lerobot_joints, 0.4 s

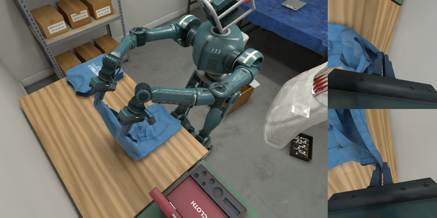R joints 99 14 -83 50 -109 75 -53, 715 -128 1119, 57 1 -82, 82 -1 57, 6. L joints 100 9 -87 46 -106 73 -51, 716 93 1114, 56 -1 -83, 83 1 56, 4. Torso joints 398. Base. Camera 880 540 1871, -40 -46 -80, -76 65 0
{"right_j1.pos": 99.2, "right_j2.pos": 14.4, "right_j3.pos": -83.1, "right_j4.pos": 50.2, "right_j5.pos": -109.1, "right_j6.pos": 74.6, "right_j7.pos": -52.7, "right_grip.pos": 5, "left_j1.pos": 100.4, "left_j2.pos": 9.0, "left_j3.pos": -86.7, "left_j4.pos": 45.9, "left_j5.pos": -106.5, "left_j6.pos": 73.2, "left_j7.pos": -51.2, "left_grip.pos": 4, "t1.pos": 397.9, "forward.pos": 0.0, "left.pos": 0.0, "turn_left.pos": 0.0}

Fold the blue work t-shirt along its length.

{"right_j1.pos": 99.1, "right_j2.pos": 14.5, "right_j3.pos": -83.1, "right_j4.pos": 50.4, "right_j5.pos": -109.1, "right_j6.pos": 74.5, "right_j7.pos": -52.6, "right_grip.pos": 6, "left_j1.pos": 100.4, "left_j2.pos": 9.1, "left_j3.pos": -86.8, "left_j4.pos": 45.8, "left_j5.pos": -106.5, "left_j6.pos": 73.1, "left_j7.pos": -51.2, "left_grip.pos": 6, "t1.pos": 397.9, "forward.pos": 0.1, "left.pos": 0.0, "turn_left.pos": 0.0}
